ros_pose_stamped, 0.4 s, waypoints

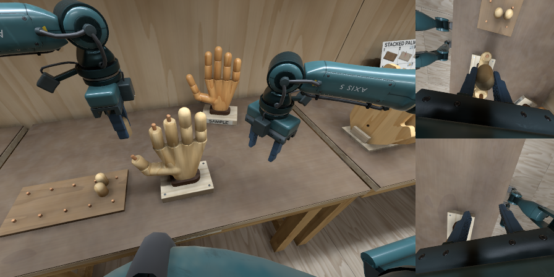R 399 -240 201, 0 0 -100, -91 -43 0, 56. L 473 92 280, 0 0 -100, 100 -1 0, 30. Base. Camera 109 -20 557, 70 -17 -69, -24 -97 0
right_pose: {position: {x: 0.3993, y: -0.2396, z: 0.2013}, orientation: {x: 0.844, y: -0.536, z: -0.001, w: 0.000}}
right_gripper: {position: 0.0558}
left_pose: {position: {x: 0.4735, y: 0.0921, z: 0.2801}, orientation: {x: -0.711, y: -0.703, z: 0.000, w: 0.000}}
left_gripper: {position: 0.0299}
base: {forward: 0.0000, left: 0.0000, turn_left: 0.000}

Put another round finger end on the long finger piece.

right_pose: {position: {x: 0.3994, y: -0.2396, z: 0.2014}, orientation: {x: 0.844, y: -0.536, z: -0.001, w: 0.000}}
left_pose: {position: {x: 0.4762, y: 0.0144, z: 0.3347}, orientation: {x: -0.712, y: -0.703, z: 0.000, w: -0.001}}
left_gripper: {position: 0.0000}
base: {forward: 0.0001, left: 0.0002, turn_left: 0.000}
